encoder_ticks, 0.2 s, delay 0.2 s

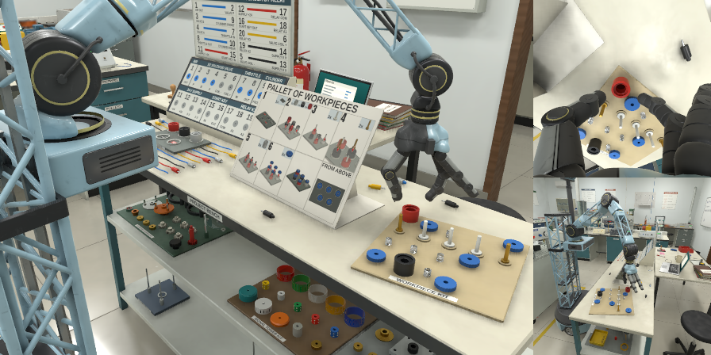R joints 18 54 -26 90 31 43 -10, 660 -427 81, 0 0 -100, 68 -73 0, 54, tips 0 -40 175, 30 123 159, 0 38 178, -30 124 157. Torso joints 583. Base. Camera -310 -841 566, 68 62 -41, 67 -74 -1
2256,2657,1756,3076,2395,2541,1931,54,0,-40,175,30,123,159,0,38,178,-30,124,157,583,0,0,2048

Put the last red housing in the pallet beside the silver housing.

2256,2657,1760,3081,2398,2534,1928,54,0,-40,175,30,125,156,0,37,178,-30,124,158,583,0,0,2048
